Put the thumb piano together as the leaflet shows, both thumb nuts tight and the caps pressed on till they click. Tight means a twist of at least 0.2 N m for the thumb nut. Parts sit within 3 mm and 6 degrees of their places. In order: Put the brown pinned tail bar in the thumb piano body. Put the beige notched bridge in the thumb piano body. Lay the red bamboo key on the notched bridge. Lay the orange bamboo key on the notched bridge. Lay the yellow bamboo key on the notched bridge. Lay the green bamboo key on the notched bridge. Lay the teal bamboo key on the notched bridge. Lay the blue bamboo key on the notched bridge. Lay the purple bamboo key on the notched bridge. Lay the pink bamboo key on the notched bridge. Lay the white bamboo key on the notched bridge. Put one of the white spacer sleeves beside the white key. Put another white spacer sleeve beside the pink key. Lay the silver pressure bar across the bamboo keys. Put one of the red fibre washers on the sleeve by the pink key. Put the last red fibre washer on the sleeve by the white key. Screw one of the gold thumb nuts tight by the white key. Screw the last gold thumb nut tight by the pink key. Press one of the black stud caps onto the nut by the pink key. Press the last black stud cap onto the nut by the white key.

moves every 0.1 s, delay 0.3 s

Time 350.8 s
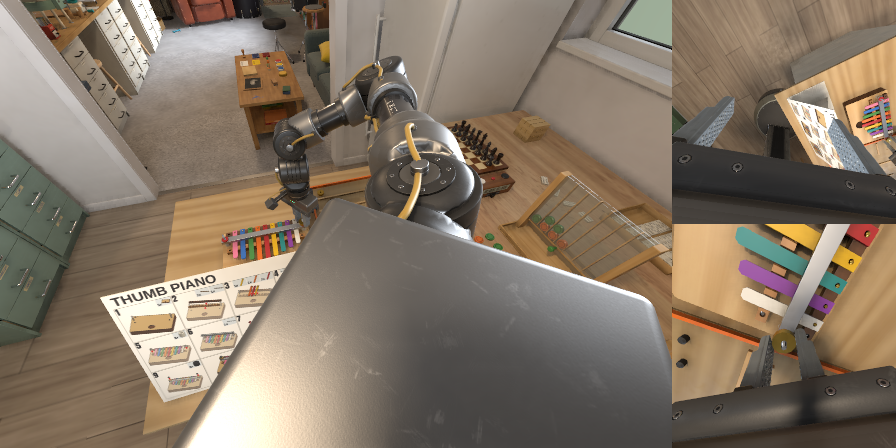C551 R473658379500600500422500562026e525559388 L358555266500600500541500591110e407497227 E434552

R499500500500519500500
R499500500501519500500e498498501
R499501500501519500500
R499501500500518500500
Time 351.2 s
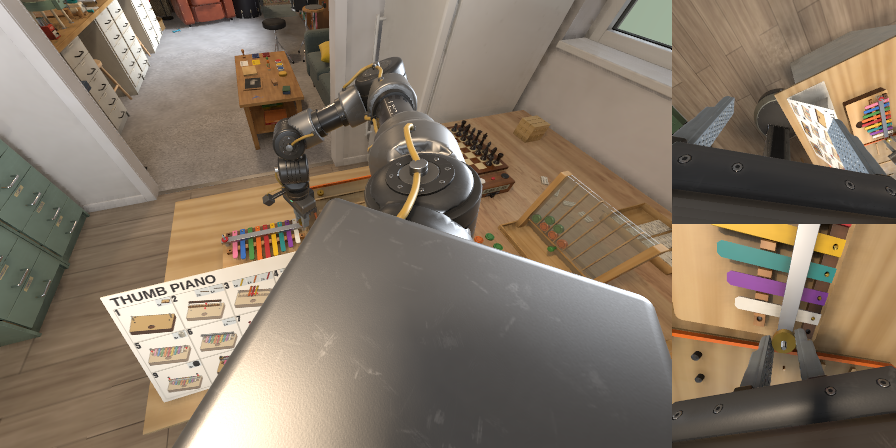C551 R473658379500600500439500579026e525559388 L358555266500600500541500591110e407497227 E434552

R499501500500511500500
R499501500500504500500
R499501500500500501506
hold
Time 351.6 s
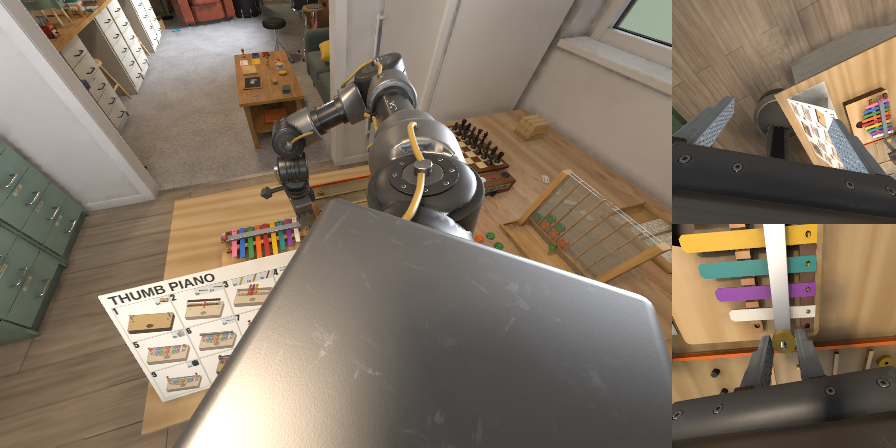C551 R473657379500600500463500593026e524557389 L358554266500600500541500591110e408496227 E434552

R499501500500500500500
hold
hold
R499501500500507500500
